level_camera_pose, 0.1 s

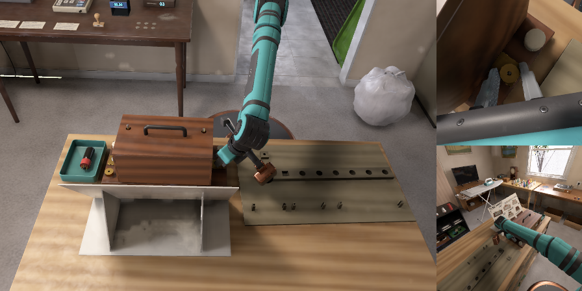R 62 906 802, -32 89 31, 67 -2 74, 31. Camera 954, 4 72 69, 100 -5 0
R515726451468589531567498574031

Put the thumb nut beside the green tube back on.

R515727451460589522547500588037
